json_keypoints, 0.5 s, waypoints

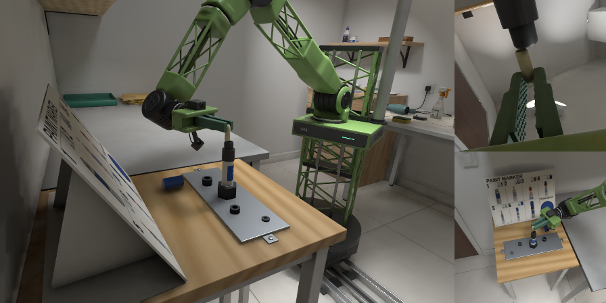R 930 72 986, 1 100 0, -100 1 0, 11. Base. Camera 1392 436 1139, -73 -59 -34, -63 77 3
{"arm": {"points": [928.6, -47.5, 986.3, 945.5, 72.3, 986.1, 914.8, 72.6, 986.0]}, "base": [0.0, 0.0, 0.000]}

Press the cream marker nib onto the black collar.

{"arm": {"points": [922.1, -48.5, 977.0, 933.7, 71.4, 977.8, 913.5, 71.6, 977.8]}}
